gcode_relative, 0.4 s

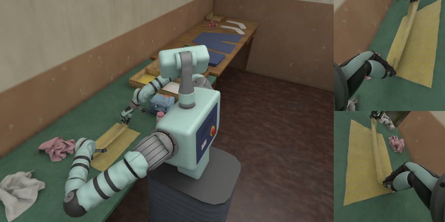R 483 -148 71, 0 0 -100, 69 72 0, 0, tips 10 37 104, 18 38 104, 4 42 106. L 475 172 67, 0 0 -100, -81 58 -1, 0, tips 11 -47 100, 17 -34 102, 3 -40 105. Base. Camera -266 730 1016, 38 -70 -60, -87 -49 2

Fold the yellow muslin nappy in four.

T1 G91 G1 X-33.5 Y-1.4 Z-15.6
T2 G91 G1 X-37.0 Y-1.4 Z-14.2
